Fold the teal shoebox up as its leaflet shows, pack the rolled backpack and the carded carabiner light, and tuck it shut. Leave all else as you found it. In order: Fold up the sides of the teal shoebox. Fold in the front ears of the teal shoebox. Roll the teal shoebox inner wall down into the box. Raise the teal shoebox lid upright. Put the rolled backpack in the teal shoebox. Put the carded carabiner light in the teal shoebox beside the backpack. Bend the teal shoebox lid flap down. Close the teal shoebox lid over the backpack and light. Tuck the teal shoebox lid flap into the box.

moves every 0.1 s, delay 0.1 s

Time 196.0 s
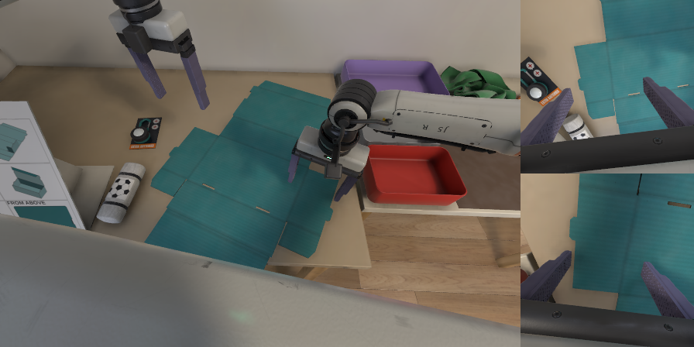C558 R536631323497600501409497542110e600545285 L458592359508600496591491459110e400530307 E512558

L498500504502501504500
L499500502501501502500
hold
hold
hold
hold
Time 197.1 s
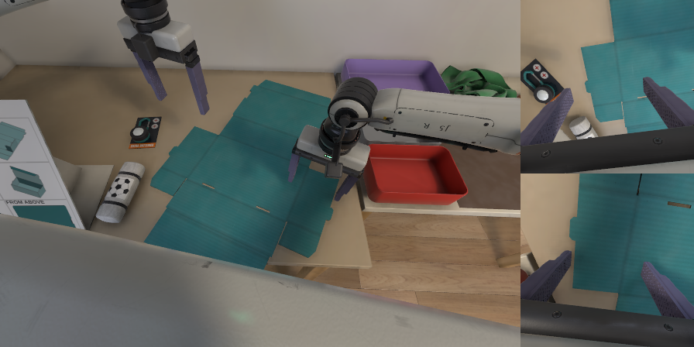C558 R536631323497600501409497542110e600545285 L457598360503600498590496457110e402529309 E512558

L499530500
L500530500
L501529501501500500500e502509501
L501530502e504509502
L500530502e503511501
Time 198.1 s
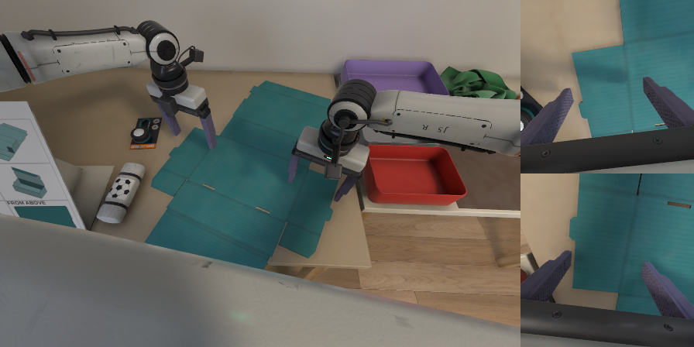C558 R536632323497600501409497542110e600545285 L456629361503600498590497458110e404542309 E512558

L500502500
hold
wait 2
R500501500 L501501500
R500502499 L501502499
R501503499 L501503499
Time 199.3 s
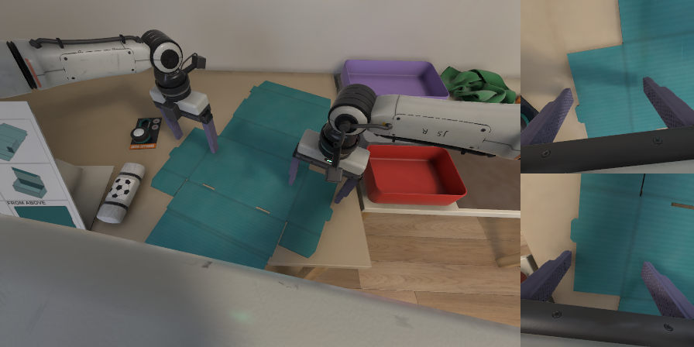C558 R537633322497600501409497542110e600546284 L457632360503600499590497458110e405544309 E512558

R500501500 L500501500
R500501500 L500502500
hold
R500501500 L500501500
R500502500 L500502500
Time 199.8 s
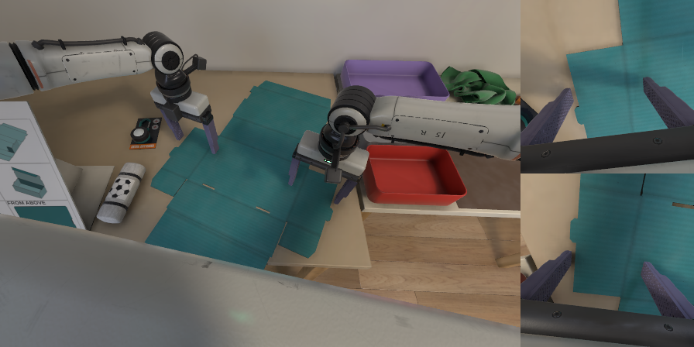C558 R537634322497600501409497542110e600546284 L457633360503600499590497458110e405544310 E512558

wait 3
R500500500
R500501500 L500501500
R500502500 L500502500
hold
R500501500 L500501500
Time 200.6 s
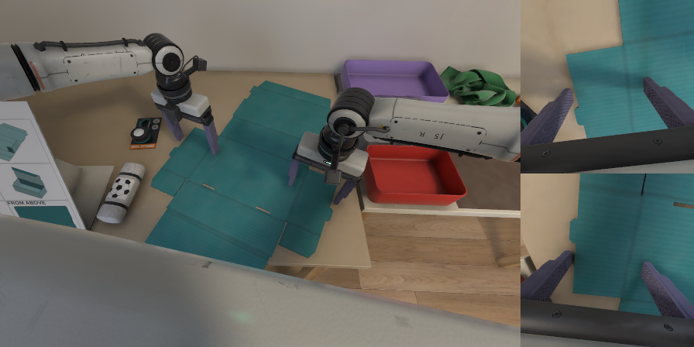C558 R537635322497600501409497542110e600547284 L457634360503600499590497458110e405545310 E512558

R500501500 L500501500
R500502500 L500502500
L500502500
R500501500
R500501500 L500501500
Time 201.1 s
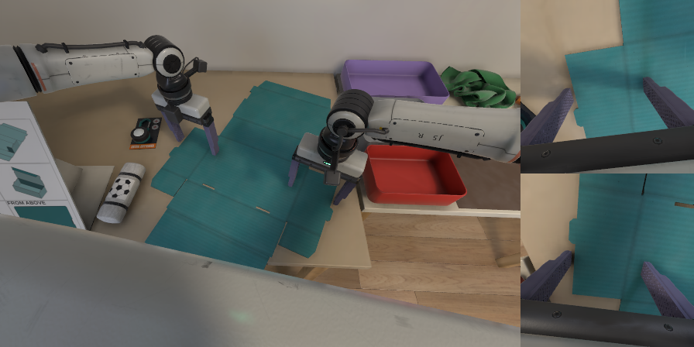C558 R537636322497600501409497542110e600547284 L457635360503600499590497458110e405545310 E512558

R500502500
R500502500 L500502500
hold
R500501500 L500501500
R500502500 L500501500
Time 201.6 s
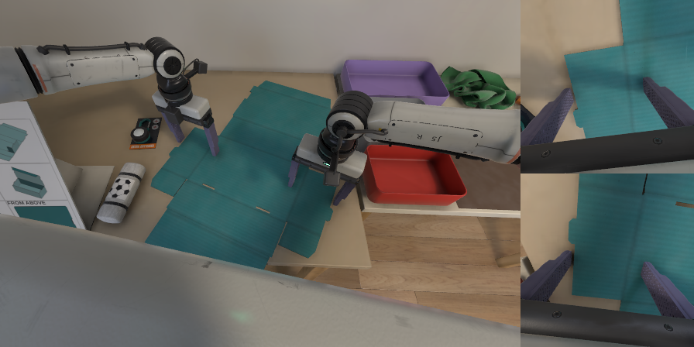C558 R537636322497600501409497542110e600548284 L457636360503600499590497458110e405545310 E512558

L500502500
R500502500
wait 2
R500501500
R499501500 L501500500
R499500501 L501501500
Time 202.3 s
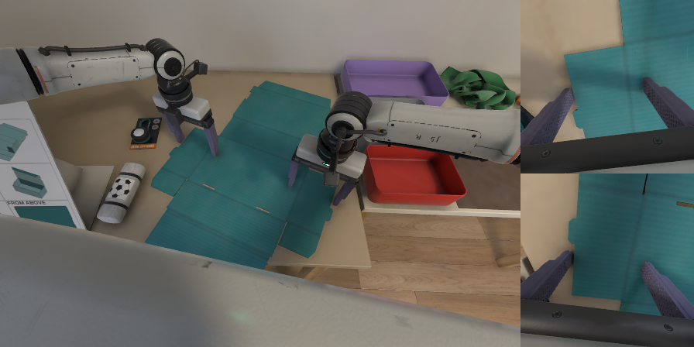C558 R537637322498600501409497542110e600548284 L457636360503600499590497458110e405546310 E512558

R498500501 L502501500
R498500501 L502501499
R498500501
R498500501 L501501499
L502501499
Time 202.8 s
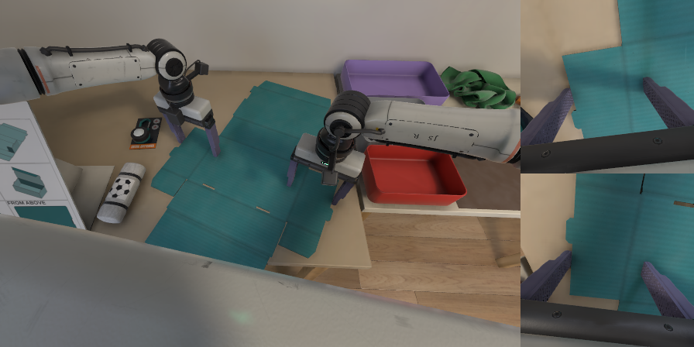C558 R536637323497600501409497542110e599548285 L458636360503600499591497458110e406546310 E512558

R498501500
L502500499
hold
hold
R499500500
hold
hold
R498500501 L502501499
R497500501
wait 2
R497499501 L502500499
R497498501 L502498499
R497496501 L502497499
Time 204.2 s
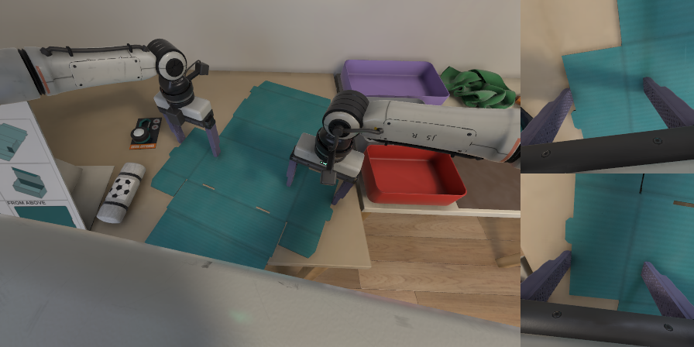C558 R536637323498600501409498542110e598548285 L458636360502600499591497458111e406546310 E512558

R498495501 L503495499
R498494501 L503494499
R498492501 L504493499
R497492502 L504493499
R496492502 L503493499
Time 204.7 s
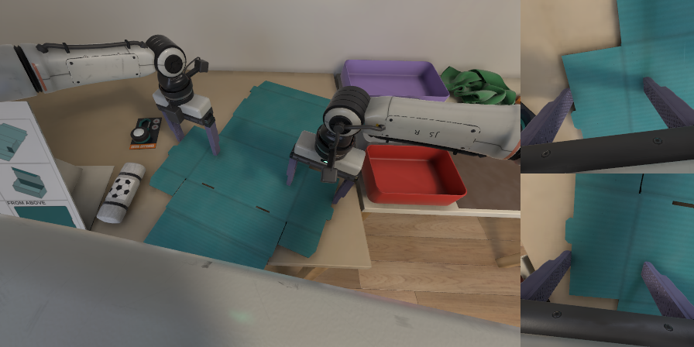C558 R536634322498600501409498542111e599547285 L458634360502600499591498458111e405545310 E512558

R495491503501500501500 L504492498
R495490503 L505491497
R494490503 L506491497
R493490503 L507491497
R492490504 L508491497
